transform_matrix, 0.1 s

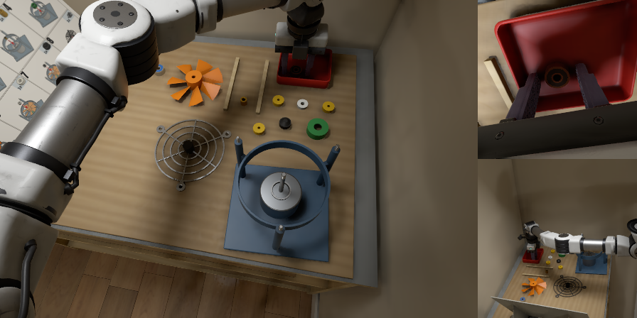R 809 -352 30, 0 0 -100, -11 -99 0, 47. Base. Camera 274 -255 605, 44 7 -90, 2 -100 -6
matrix: 0.994 -0.108 0.001 0.809 -0.108 -0.994 -0.001 -0.352 0.001 0.001 -1.000 0.030; gripper: 0.047
base: 0.000 0.000 0.000

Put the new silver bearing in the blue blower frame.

matrix: 0.995 -0.100 0.001 0.810 -0.100 -0.995 -0.001 -0.346 0.001 0.001 -1.000 0.056
